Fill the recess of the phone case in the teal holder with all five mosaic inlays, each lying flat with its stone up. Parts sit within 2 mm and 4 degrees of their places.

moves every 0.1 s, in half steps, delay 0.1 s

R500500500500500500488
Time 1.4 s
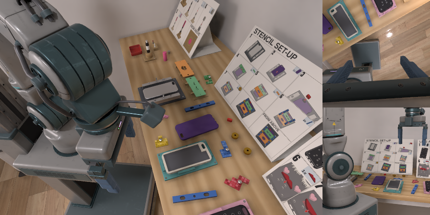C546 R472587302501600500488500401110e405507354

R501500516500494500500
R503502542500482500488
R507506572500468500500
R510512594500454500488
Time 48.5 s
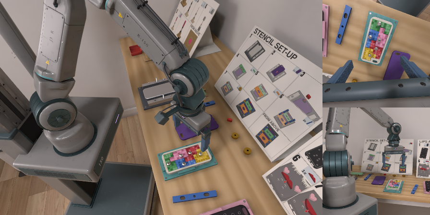C546 R508627339500600500437500578110e446521382

hold
hold
hold
hold
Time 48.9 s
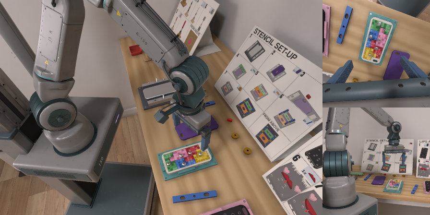C546 R508627339500600500437500578110e446521382

hold
hold
hold
hold
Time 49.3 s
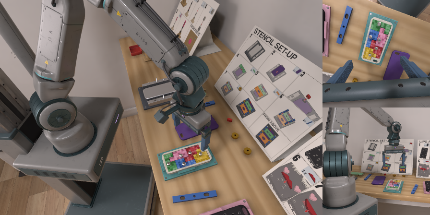C546 R508627339500600500437500578110e446521382

hold
hold
hold
hold
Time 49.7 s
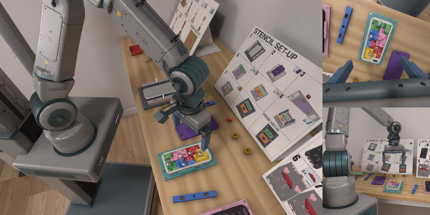C546 R508627339500600500437500578110e446521382

done
